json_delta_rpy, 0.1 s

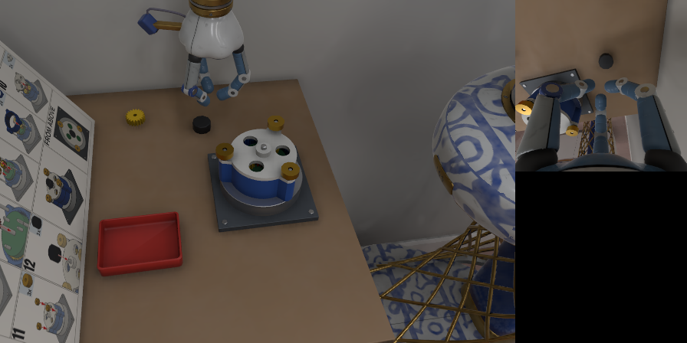R 526 -176 88, 1 0 -100, -67 -74 -1, 16, tips 0 -19 143, 13 7 142, -13 7 141. Base. Camera 568 404 565, -14 -64 -75, -99 16 5

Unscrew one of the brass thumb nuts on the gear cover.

{"arm": {"position": {"x": -13.0, "y": 12.2, "z": 10.6}, "rotation": {"roll": -0.1, "pitch": 0.1, "yaw": -11.1}, "grip": 0.17, "thumb": {"thumb_x": 0.0, "thumb_y": -15.1, "thumb_z": 6.7}, "index": {"index_x": 19.8, "index_y": 12.0, "index_z": 10.0}, "middle": {"middle_x": -20.3, "middle_y": 11.2, "middle_z": 10.0}}}
